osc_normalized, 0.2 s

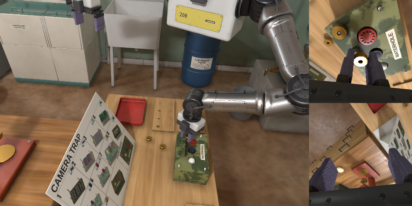R 410 -300 472, 0 0 -100, 0 100 0, 94. L 386 157 123, 0 0 -100, 22 97 0, 24. Base. Camera 1013 372 803, -67 -40 -63, -55 84 4

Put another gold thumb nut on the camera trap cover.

[0.000, 0.000, 0.000, 0.000, 0.000, 0.000, -1.00, -0.172, 0.084, 0.009, 0.014, 0.003, 0.559, 0.66, 0.000, 0.000, 0.000]
